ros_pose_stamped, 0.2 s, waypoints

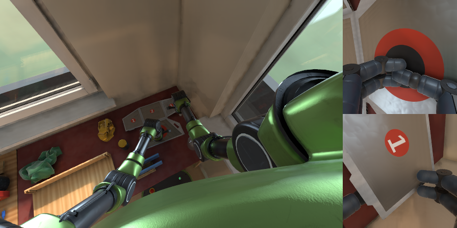R 584 -284 42, 58 -21 -79, 78 -12 61, 45, tips 0 -32 130, 12 30 130, -12 30 130. L 458 -90 2, 45 -23 -86, -86 14 -49, 0, tips 0 -1 124, 12 -1 128, -12 -3 126. Base. Camera 89 -24 968, 43 -18 -89, -38 -92 0
right_pose: {position: {x: 0.5836, y: -0.2838, z: 0.0417}, orientation: {x: 0.729, y: 0.601, z: 0.169, w: 0.281}}
right_gripper: {position: 0.0452}
right_thumb: {thumb_x: 0.0000, thumb_y: -0.0324, thumb_z: 0.1302}
right_index: {index_x: 0.0115, index_y: 0.0299, index_z: 0.1305}
right_middle: {middle_x: -0.0115, middle_y: 0.0299, middle_z: 0.1303}
left_pose: {position: {x: 0.4580, y: -0.0897, z: 0.0019}, orientation: {x: -0.611, y: 0.747, z: -0.239, w: 0.106}}
left_gripper: {position: 0.0000}
left_thumb: {thumb_x: 0.0000, thumb_y: -0.0011, thumb_z: 0.1242}
left_index: {index_x: 0.0115, index_y: -0.0011, index_z: 0.1276}
left_middle: {middle_x: -0.0115, middle_y: -0.0030, middle_z: 0.1261}
base: {forward: 0.0000, left: 0.0000, turn_left: 0.000}

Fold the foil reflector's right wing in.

right_pose: {position: {x: 0.5919, y: -0.2656, z: 0.0819}, orientation: {x: 0.614, y: 0.729, z: 0.204, w: 0.224}}
right_gripper: {position: 0.0319}
right_thumb: {thumb_x: 0.0000, thumb_y: -0.0232, thumb_z: 0.1270}
right_index: {index_x: 0.0115, index_y: 0.0228, index_z: 0.1285}
right_middle: {middle_x: -0.0115, middle_y: 0.0238, middle_z: 0.1291}
left_pose: {position: {x: 0.4549, y: -0.0872, z: -0.0124}, orientation: {x: -0.613, y: 0.740, z: -0.254, w: 0.113}}
left_thumb: {thumb_x: 0.0000, thumb_y: -0.0092, thumb_z: 0.1181}
left_index: {index_x: 0.0115, index_y: 0.0069, index_z: 0.1226}
left_middle: {middle_x: -0.0115, middle_y: 0.0080, middle_z: 0.1231}
base: {forward: -0.0002, left: 0.0000, turn_left: 0.000}
